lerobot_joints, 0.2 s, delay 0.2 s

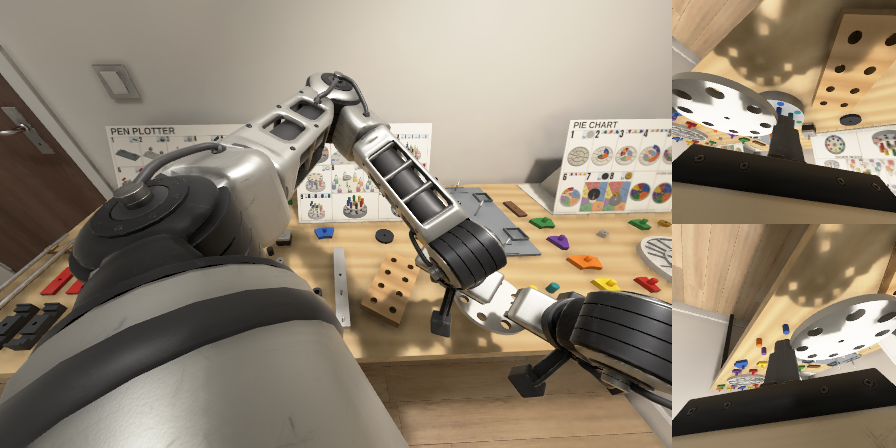R joints 99 11 -112 110 -125 67 -85, 447 35 904, 54 15 -83, -27 96 -1, 0. L joints 98 42 -115 133 -131 85 -66, 407 169 904, 53 16 -83, -28 96 1, 0. Torso joints 393. Base. Head 58 42. Camera 84 71 1272, 39 63 -67, 85 -53 0
{"right_j1.pos": 99.2, "right_j2.pos": 11.3, "right_j3.pos": -112.4, "right_j4.pos": 109.5, "right_j5.pos": -124.9, "right_j6.pos": 66.7, "right_j7.pos": -84.8, "right_grip.pos": 0, "left_j1.pos": 97.8, "left_j2.pos": 42.1, "left_j3.pos": -114.6, "left_j4.pos": 133.2, "left_j5.pos": -131.4, "left_j6.pos": 84.8, "left_j7.pos": -65.9, "left_grip.pos": 0, "t1.pos": 392.5, "forward.pos": 0.0, "left.pos": 0.0, "turn_left.pos": 0.0, "pan.pos": 58.1, "tilt.pos": 41.9}

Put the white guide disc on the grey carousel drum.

{"right_j1.pos": 99.2, "right_j2.pos": 11.3, "right_j3.pos": -112.2, "right_j4.pos": 109.8, "right_j5.pos": -125.1, "right_j6.pos": 66.4, "right_j7.pos": -84.7, "right_grip.pos": 0, "left_j1.pos": 97.8, "left_j2.pos": 42.0, "left_j3.pos": -114.5, "left_j4.pos": 133.2, "left_j5.pos": -131.5, "left_j6.pos": 84.6, "left_j7.pos": -65.8, "left_grip.pos": 0, "t1.pos": 392.5, "forward.pos": 16.3, "left.pos": 0.7, "turn_left.pos": 1.1, "pan.pos": 58.0, "tilt.pos": 42.0}
